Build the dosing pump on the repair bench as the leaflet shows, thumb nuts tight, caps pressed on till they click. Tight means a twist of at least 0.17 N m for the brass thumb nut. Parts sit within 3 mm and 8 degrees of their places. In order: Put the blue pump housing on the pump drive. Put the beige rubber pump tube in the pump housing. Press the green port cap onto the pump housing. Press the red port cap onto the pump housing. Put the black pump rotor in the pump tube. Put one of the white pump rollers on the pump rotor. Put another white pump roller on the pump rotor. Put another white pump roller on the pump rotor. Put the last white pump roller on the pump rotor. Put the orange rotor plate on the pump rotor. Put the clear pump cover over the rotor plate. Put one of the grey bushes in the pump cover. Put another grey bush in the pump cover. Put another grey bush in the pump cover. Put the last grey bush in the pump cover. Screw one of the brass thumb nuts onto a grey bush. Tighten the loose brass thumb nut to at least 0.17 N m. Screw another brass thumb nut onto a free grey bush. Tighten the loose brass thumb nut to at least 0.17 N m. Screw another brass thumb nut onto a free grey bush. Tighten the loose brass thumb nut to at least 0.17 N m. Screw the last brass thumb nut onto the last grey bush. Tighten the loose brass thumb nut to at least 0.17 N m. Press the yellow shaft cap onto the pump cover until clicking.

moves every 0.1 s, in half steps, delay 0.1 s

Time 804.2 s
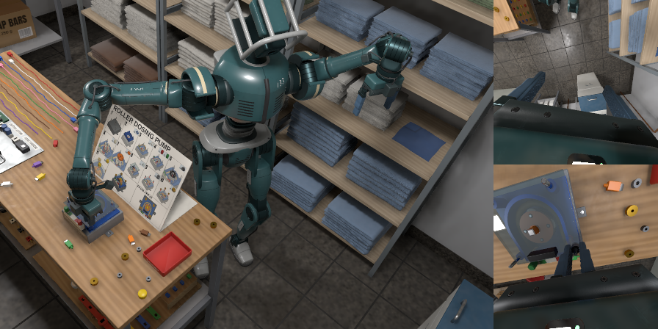C547 R405814467500600500575500434015e406736538 L624708515500600500591500541110e647687577

R500500500500500500509
hold
hold
R502486498500502500500
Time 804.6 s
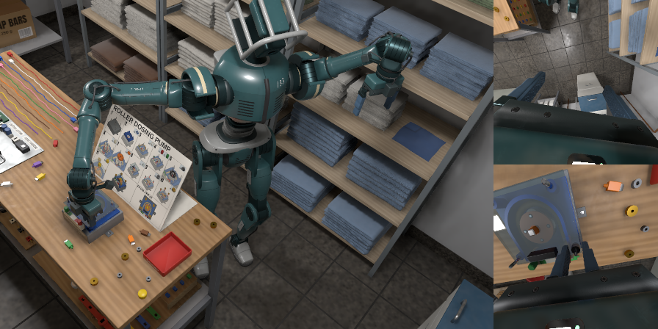C547 R405814467500600500575500434024e406736538 L624708515500600500591500541110e647687577

R506456499500510500500
R525440495500524500500
R558458485500546500500
R585490479500566500500e504502472
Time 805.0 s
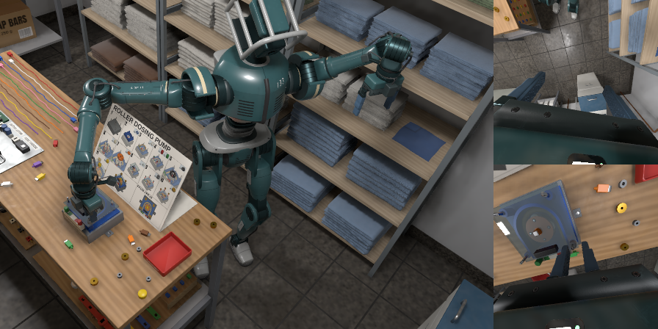C547 R411805466500600500562500422024e406735538 L624708515500600500591500541110e647687577

R592520476500576500500e507504463
R588538477500580500508e510504453
R581548478500582500500e513502447
R579556482500582500500
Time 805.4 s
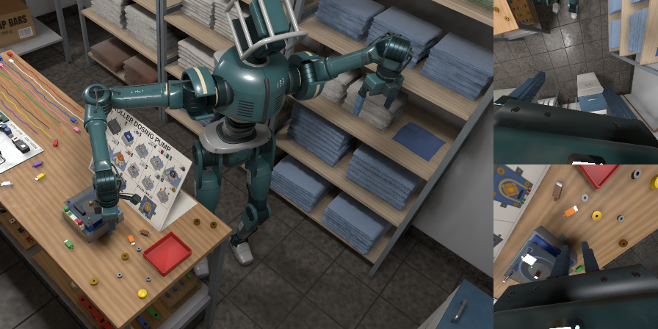C547 R429811461500600500511500401024e408736529 L624708515500600500591500541110e647687577

R579562482498580500500
R573564483498572500500
R556560485498554498500
R538548491500534498500
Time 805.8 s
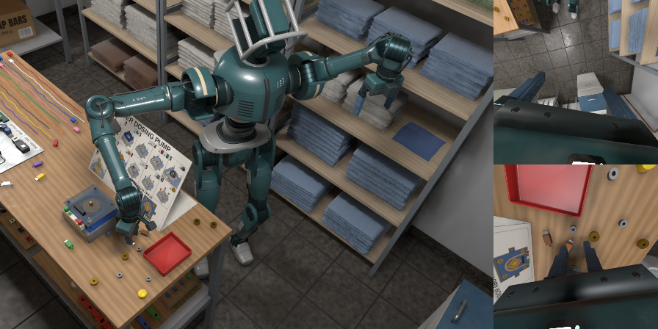C547 R444824457500600500462500408032e412736516 L624708515500600500591500541110e647687577

R517526496500516500500
hold
hold
hold
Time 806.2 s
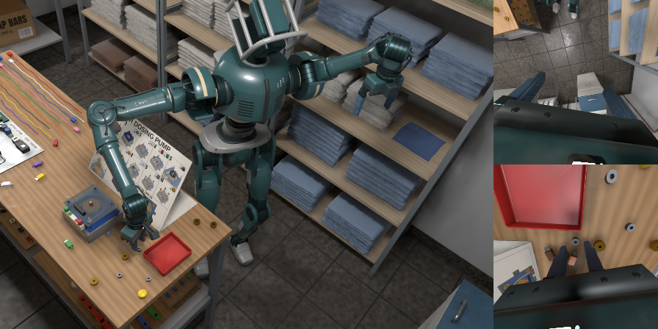C547 R446827456500600500455500411032e414737513 L624708515500600500591500541110e647687577

hold
hold
hold
R500498500
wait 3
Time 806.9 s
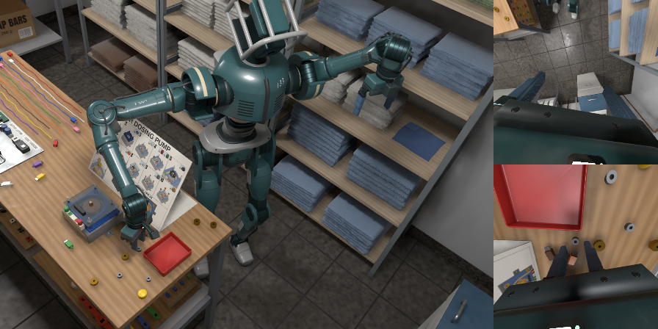C547 R446827456500600500456500410032e414737513 L624708515500600500591500541110e647687577

R500520500
R500538500
R500542500
R500534502
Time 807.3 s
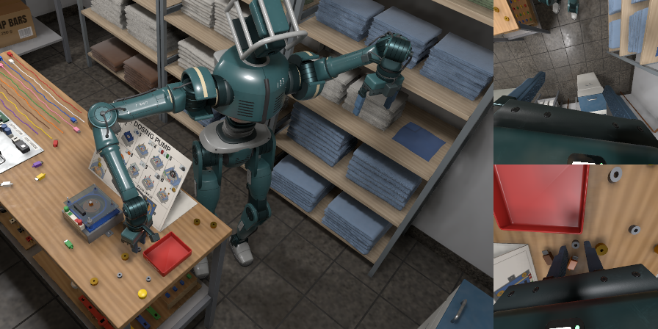C547 R446833456500600500456500410032e415737510 L624708515500600500591500541110e647687577

R500518500
hold
R500500500
R500500500500500500476
hold
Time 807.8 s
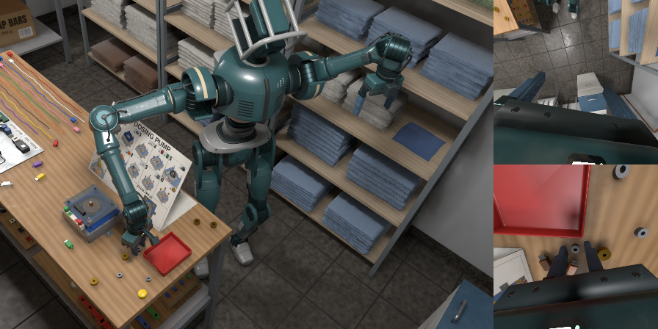C547 R446835456500600500456500410032e416738509 L624708515500600500591500541110e647687577

R500500500
hold
hold
hold
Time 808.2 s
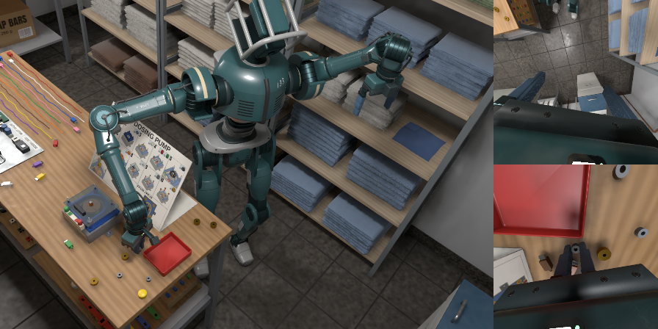C547 R446835456500600500455500410015e416738509 L624708515500600500591500541110e647687577

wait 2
R495466505500516500500
R488432515500536500500
R474414527500560500500
R465420540500576500500
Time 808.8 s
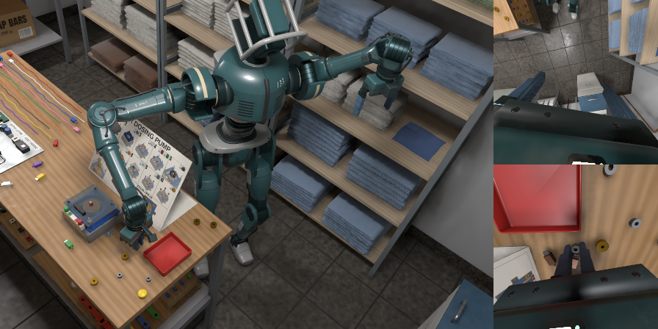C547 R444826458500600500441500419015e412736518 L624708515500600501591500541110e647687577

R455430549500586500500e472500589
R453440552500590500500e476508588
R450448556500592500500
R448454560502592500500
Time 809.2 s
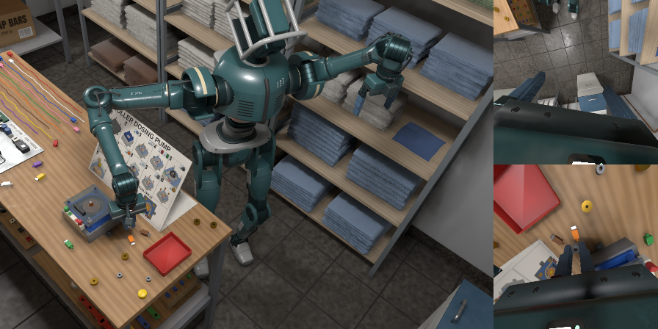C547 R436812468500600499405500469015e406736536 L624708515500600501591500541110e647687577

R443458565502588500500
R441466567500584500500e498502595
R446482561500568500500e503508581
R457496551502548500500
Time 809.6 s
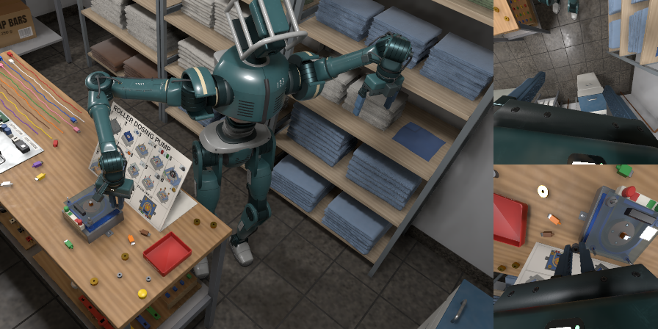C547 R424804482500600499405500530015e406737555 L624708515500600501591500541110e647687577

R476502529502524500500
R491504511
hold
hold
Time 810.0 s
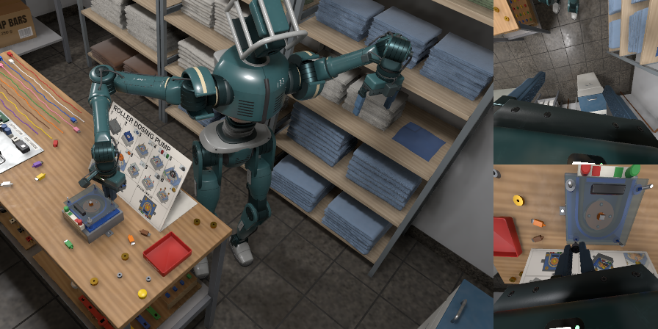C547 R419804487500600500411500545015e406737559 L624708515500600500591500541110e647687577

hold
R500504500
R502506500
R500510500
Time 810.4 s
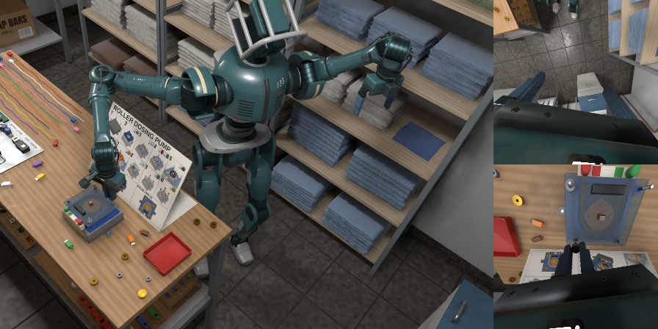C547 R420805487500600500410500544015e406737559 L624708515500600500591500541110e647687577

R500510500
R500512500
R500512500
R500512500
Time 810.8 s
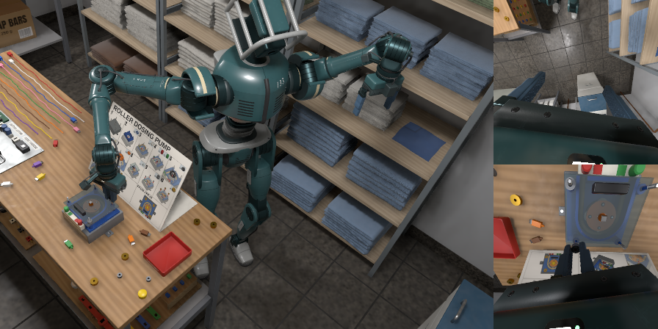C547 R420807487500600500410500544015e406736558 L624708515500600500591500541110e647687577

R500514500
R500514500
R500510500
R500510500
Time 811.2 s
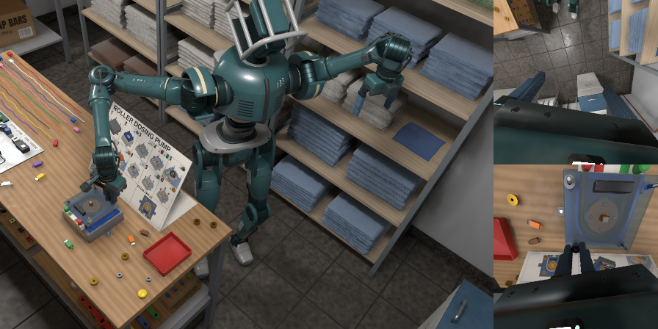C547 R420810487500600500410500544015e406736558 L624708515500600500591500541110e647687577

R500512500
R500512500
R500512500
R500510500
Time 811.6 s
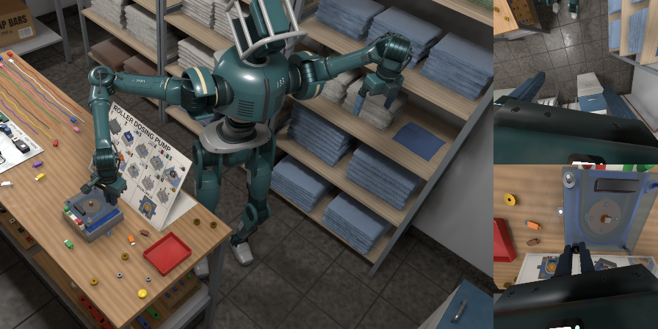C547 R420812487500600500410500544015e406736557 L624708515500600500591500541110e647687577

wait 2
R500500500
hold
R500500500500500500514
R500500500500500500509
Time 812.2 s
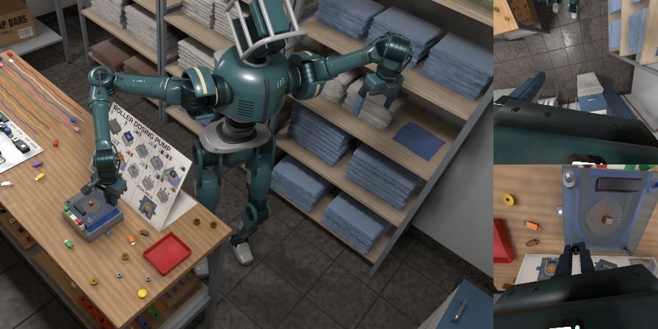C547 R420813487500600500410500544015e406736557 L624708515500600500591500541110e647687577

hold
hold
R501490496e500506500
R504458488e500504498
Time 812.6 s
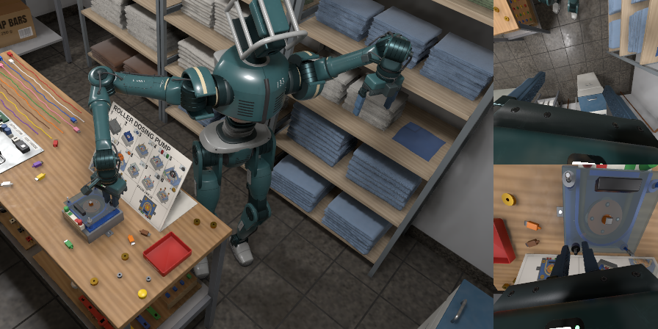C547 R420813487500600500410500544024e406737557 L624708515500600500591500541110e647687577

R508438469e498502484
R520454428e497502431
R530490393500500500508e499502387
R534520375
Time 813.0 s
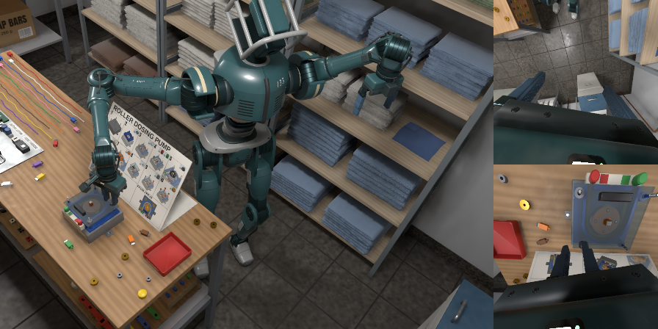C547 R422804477500600500410500544024e405737545 L624707515500600500591500541110e647686578

R534540377
R532548381
R531558385
R531566389
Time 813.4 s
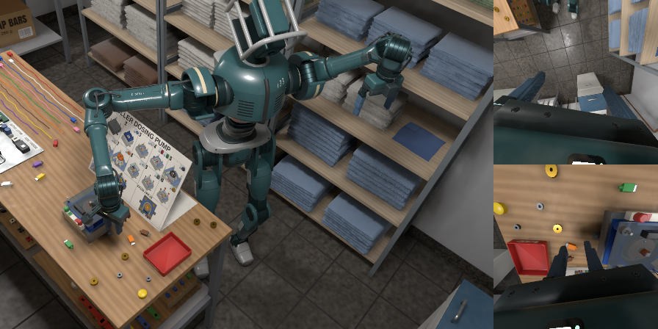C547 R429812452500600501410500544032e412736517 L624708515500600500591500541110e647687577

R529568399
R523564420
R513552447
R505528474
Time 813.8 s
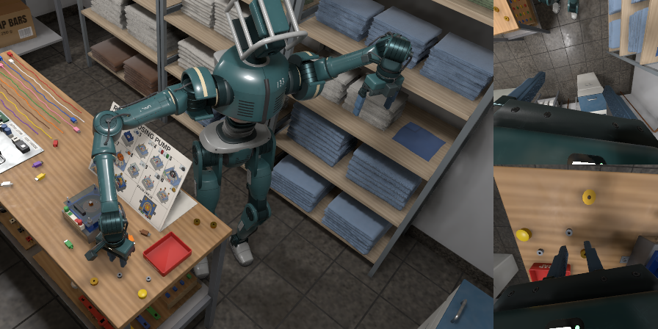C547 R434825432500600501410500544032e424739497 L624708515500600500591500541110e647687577

hold
R498502500
hold
hold
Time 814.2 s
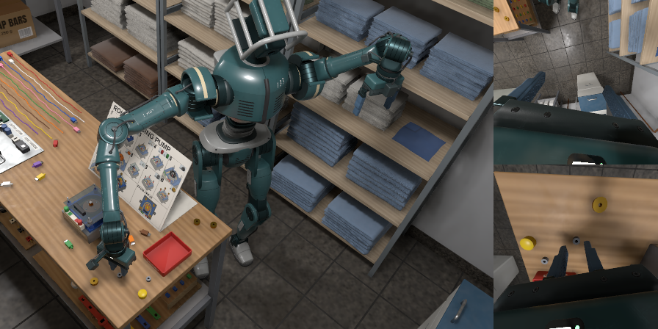C547 R435827430500600500410500544032e425739496 L624708515500600500591500541110e647687577

hold
R498518500e507498493
R498536500
R500540500
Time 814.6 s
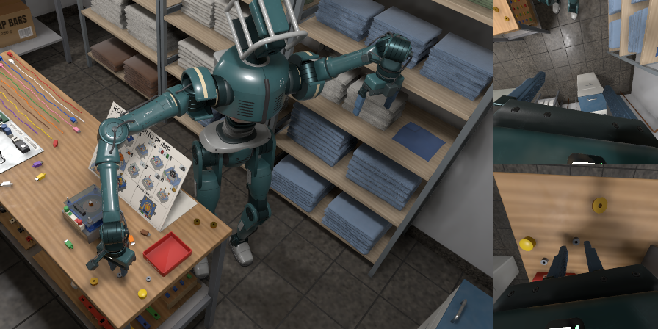C547 R434830431500600500410500544032e427740495 L624708515500600500591500541110e647687577

R500534502
R500520500
hold
hold
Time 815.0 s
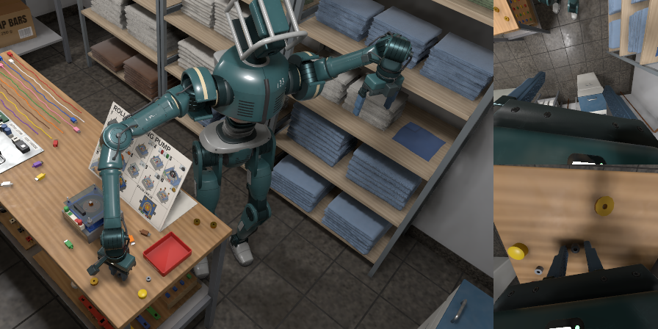C547 R434836430500600500410500544032e428742493 L624708515500600500591500541110e647687577

R498500500500500500476
hold
R500500502
hold
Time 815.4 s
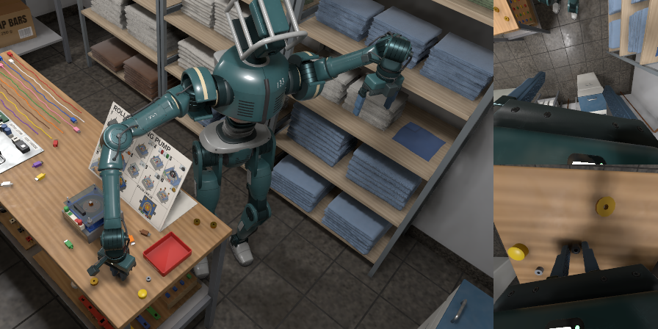C547 R434836430500600500410500544016e428742493 L624708515500600500591500541110e647687577

hold
hold
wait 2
R477478503
R453456508
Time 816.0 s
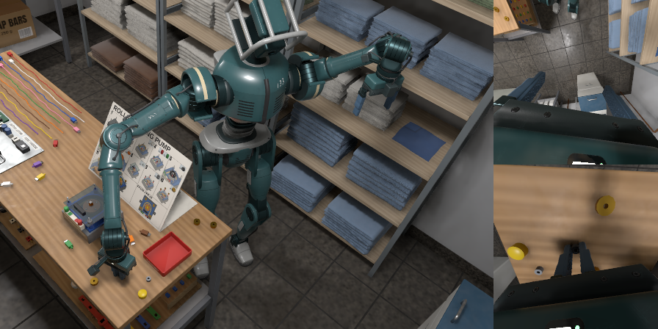C547 R434835431500600500410500544015e427741494 L624708515500600500591500541110e647687577

R425444520
R409448532
R402450544
R404452552
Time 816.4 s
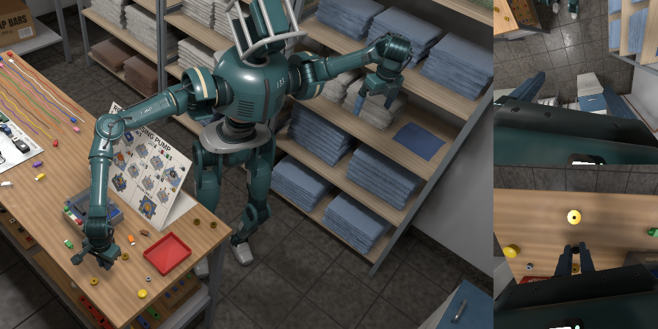C547 R418824436500600500410500544015e419737505 L624708515500600500591500541110e647687577

R409454563
R414454569
R421458578
R428460585
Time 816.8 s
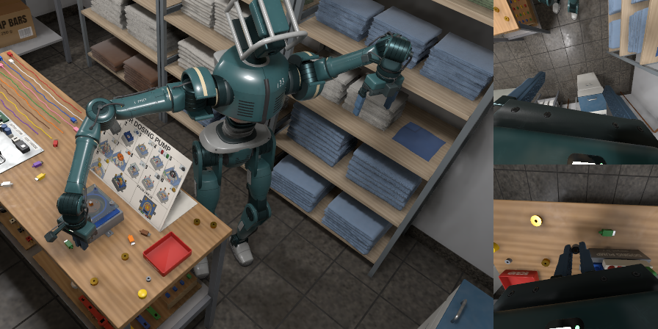C547 R399815449500600500410500544015e410736521 L624708515500600501591500541110e647687577

R435462592e475500596
R445464600e479502600
R456470603e486502603
R464476604
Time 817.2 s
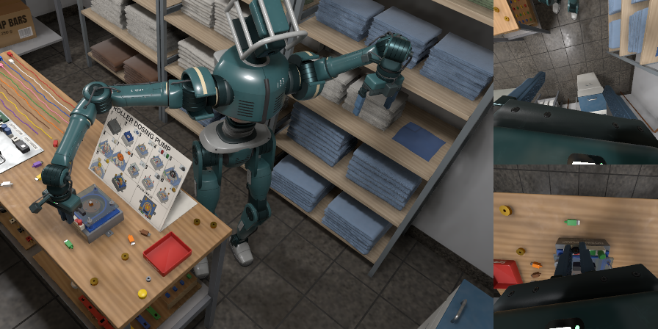C547 R387807469500600500410500544015e406736542 L624708515500600501591500541110e647687577

R476488588
R487498567
R495502536
R498502512
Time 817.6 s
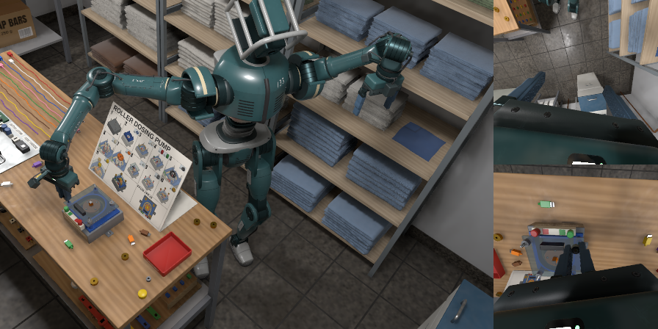C547 R383805486500600500410500544015e406734555 L624708515500600500591500541110e647687577

hold
hold
hold
R502504500
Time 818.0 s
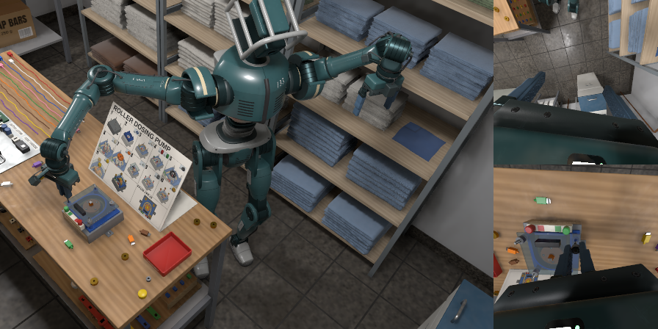C547 R383805487500600500410500544015e406734555 L624708515500600500591500541110e647687577

R502508500
R500510500
R500510500
R500512500
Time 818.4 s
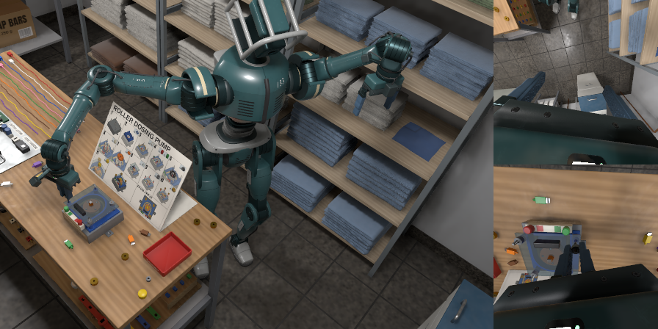C547 R383807487500600500410500544015e406734555 L624708515500600500591500541110e647687577

R500512500
R500512498
R500512498
R500512500
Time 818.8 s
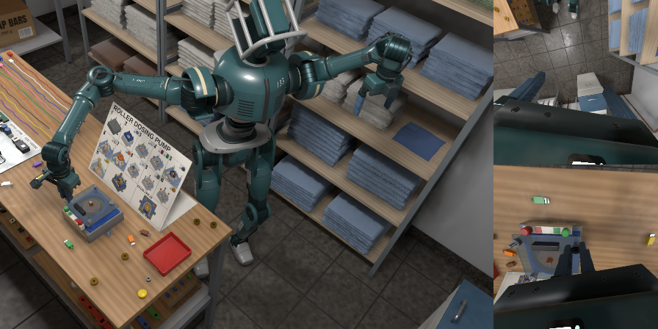C547 R383809486500600500410500544015e406735554 L624708515500600500591500541110e647687577

R500512500e501510504
R500510500
R500510500
R500512500
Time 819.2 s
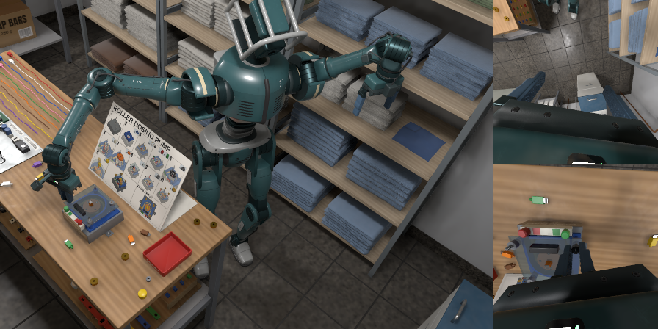C547 R383812486500600500410500544015e406736554 L624708515500600501591500541110e647687577

R500514500
R500510500
hold
R500502500
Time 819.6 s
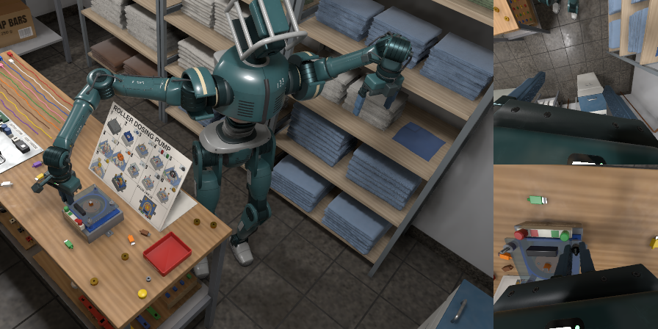C547 R383814486500600500410500544015e406736554 L624708515500600500591500541110e647687577

hold
hold
R500500500500500500515
R500500500500500500509
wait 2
